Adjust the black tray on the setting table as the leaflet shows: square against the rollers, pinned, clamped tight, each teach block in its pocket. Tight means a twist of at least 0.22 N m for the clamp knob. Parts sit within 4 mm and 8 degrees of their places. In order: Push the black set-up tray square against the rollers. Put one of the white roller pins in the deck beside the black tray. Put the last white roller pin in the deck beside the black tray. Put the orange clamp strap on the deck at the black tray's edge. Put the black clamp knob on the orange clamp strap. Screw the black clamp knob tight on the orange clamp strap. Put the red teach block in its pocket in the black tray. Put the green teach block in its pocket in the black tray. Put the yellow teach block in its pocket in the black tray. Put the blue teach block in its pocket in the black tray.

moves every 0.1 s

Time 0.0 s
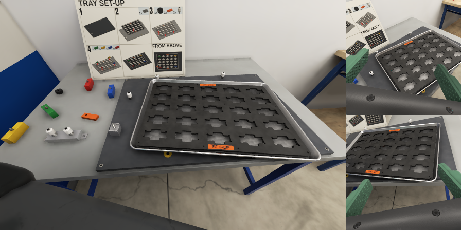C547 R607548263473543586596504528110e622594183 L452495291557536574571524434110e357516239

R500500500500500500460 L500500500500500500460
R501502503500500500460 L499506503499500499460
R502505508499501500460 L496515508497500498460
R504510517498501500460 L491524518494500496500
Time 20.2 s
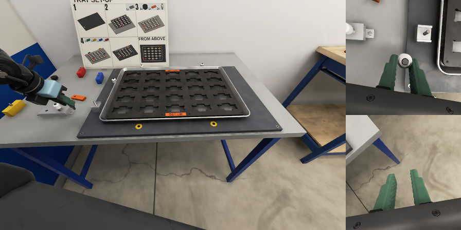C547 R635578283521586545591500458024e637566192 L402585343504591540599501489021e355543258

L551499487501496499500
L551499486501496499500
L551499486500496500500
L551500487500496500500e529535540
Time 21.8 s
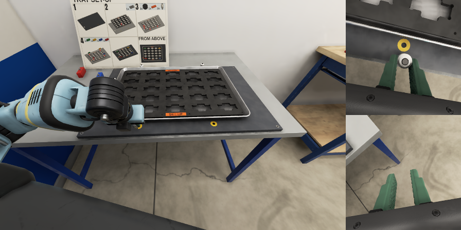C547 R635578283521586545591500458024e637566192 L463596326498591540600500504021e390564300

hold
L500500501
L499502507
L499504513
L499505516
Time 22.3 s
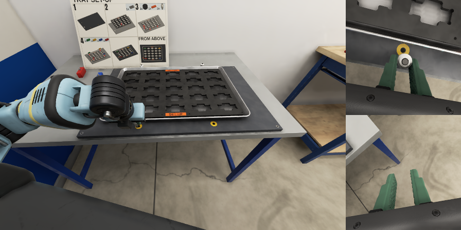C547 R635578283521586545591500458024e637566192 L463597329498591540600500504021e390564300

L500506516501501500500
L500508509
L500510503
L500511500
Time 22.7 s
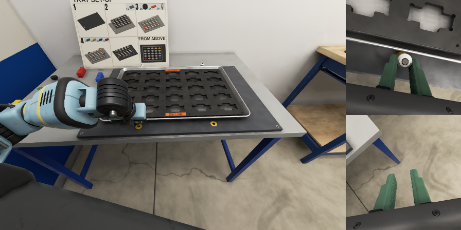C547 R635578283521586545591500458024e637566192 L463601334499591541600500503021e389566299

L500509500
L500505500
L500502499
hold
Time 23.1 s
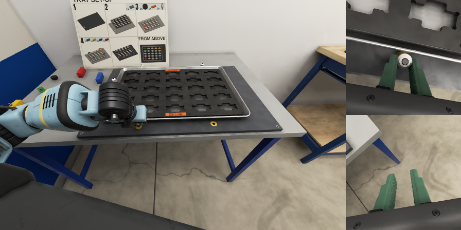C547 R635578283521586545591500458024e637566191 L463603333499591541600500503021e389567299

hold
L500503500
L500506500
L500507500499500500500
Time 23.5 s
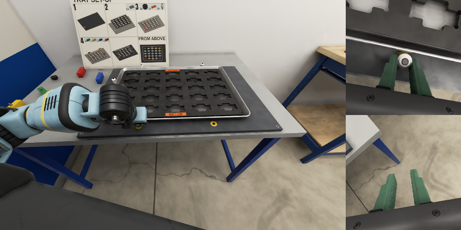C547 R635578283521586545591500458024e637566191 L463605334499591541600500503021e389568298

L500506500
hold
hold
hold
L500504500500500500515
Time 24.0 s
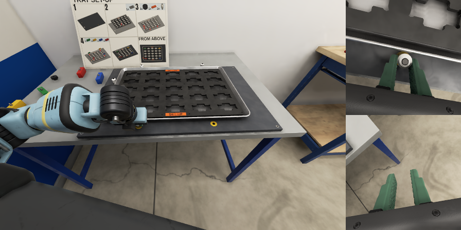C547 R635578283521586545591500458024e637566192 L463605334499591541600500504021e389568298

hold
hold
hold
hold
hold
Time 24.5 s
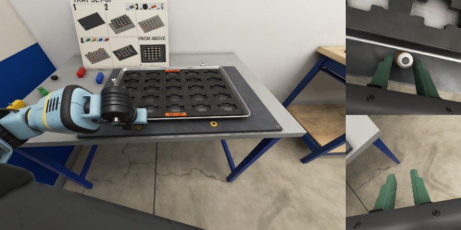C547 R635578283521586545591500458024e637566192 L462606334499591541600500504036e389568298

L500489500
L498478500500500500509
L490468502500501501500
L478464505500502501500
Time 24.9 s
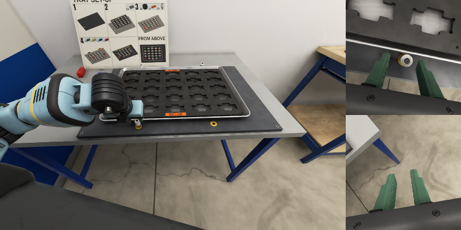C547 R635578283521586545591500458024e637566191 L461598334499591541600500503045e388565299

L464472509501503500500e470477481
L454486511501503500500
L449495511501504500500
L450499511501504500500
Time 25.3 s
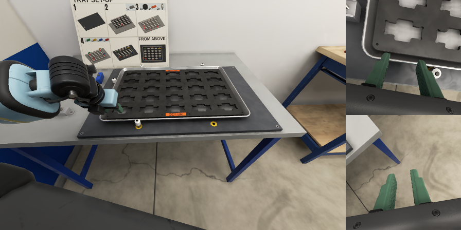C547 R635578283521586546591500458024e638566191 L440589339502590543600500497045e373557287

L450500511502504501500
L450500511502504501500
L449500511501504500500
L449500511501504500500
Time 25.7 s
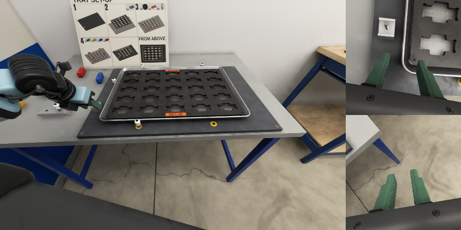C547 R635578283521586546591500458024e637566192 L420589343504589545600500492045e360550270

L449501511501504500500
L450501511501504500500
L450500511502504500500
L450500512502504500500
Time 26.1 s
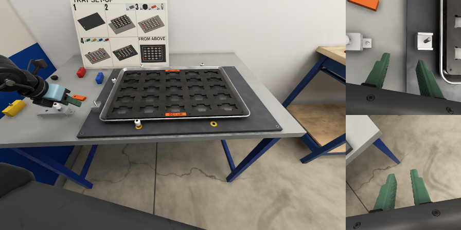C547 R635578283521586546591500458024e637566192 L395589349507588547599500485045e355544257

L450501511501504500500
L449501511501504500500
L451502511501504500500
L455504510501504501500
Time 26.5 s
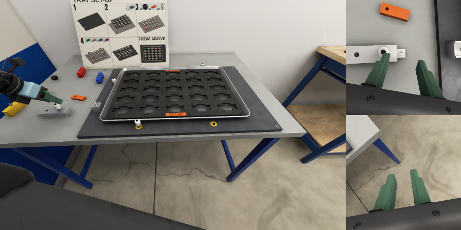C547 R635578283521586546591500458024e637566192 L373589354510587548598500479045e354541252

L469508507
L483511503501501500500
L494507501
L498502500
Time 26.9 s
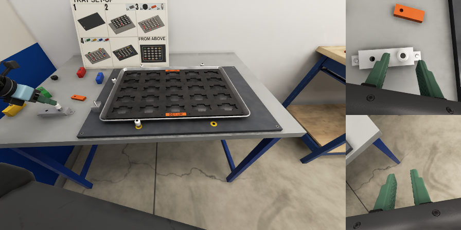C547 R635578283521586545591500458024e637566192 L366593355511586549597500478045e354541252

hold
hold
L501506502
L501512504
L501518504
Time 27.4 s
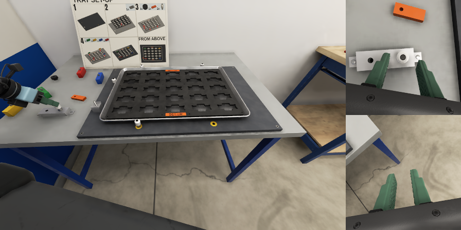C547 R635578283521586545591500458024e637566192 L367596356511586549597500478045e354542253

L501520504
L501518503
L501513502
L500507501
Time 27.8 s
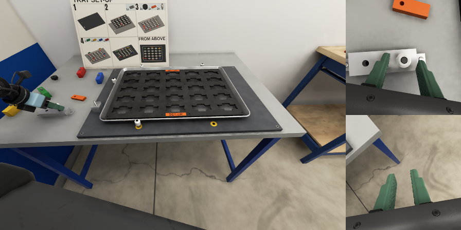C547 R635578283521586545591500458024e637566192 L367603357511586549597501478045e355544255

hold
hold
L500499500499500500493
hold
L500500500500500500493
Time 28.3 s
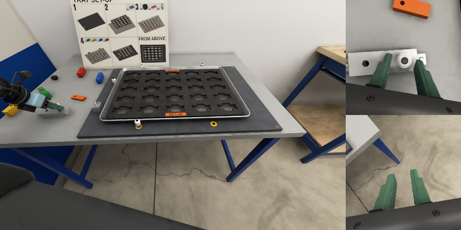C547 R635578283521586545591500458024e637566192 L367603357511587549598500478038e355544256

L501500500500500500493
L500500500500500500493
L500500500500500500493
L500500500500500500493
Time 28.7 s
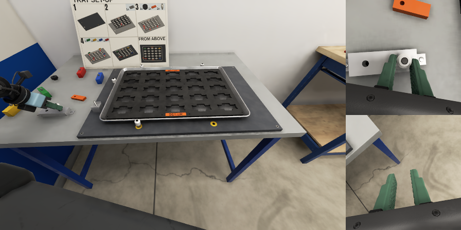C547 R635578283521586545591500458024e637566192 L367603357511587549598500478024e355544256

L500500500500500500493
hold
L500500500500500500493
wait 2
L500489500
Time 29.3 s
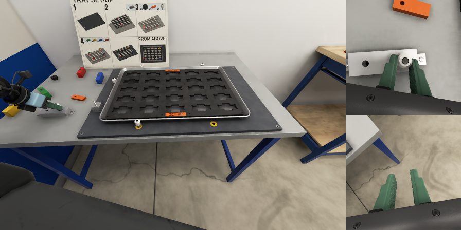C547 R635578283521586545591500458024e637566192 L367603357511587548598500478021e355544256

L501477500
L506463500
L513456500
L527462500501499500500
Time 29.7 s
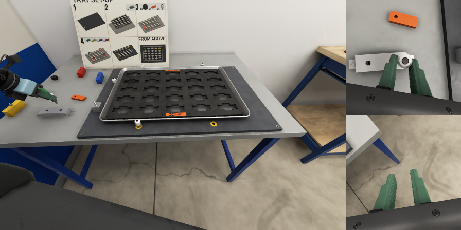C547 R635578283521586545591500458024e638566192 L371586357511587549598500478021e355542255

L541475500501498500500
L550487500500497500500
L553495500
L553499499501498500500e506510520
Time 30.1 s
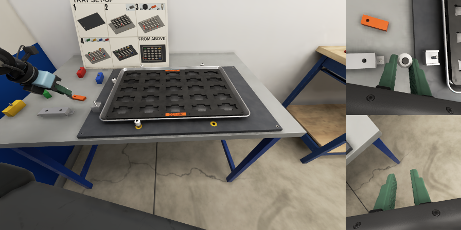C547 R635578283521586545591500458024e637566191 L393582357509587549598500481021e356545260

L552500499501498500500e509508524
L553499499500498499500
L553500499500498499500
L554500498500498500500
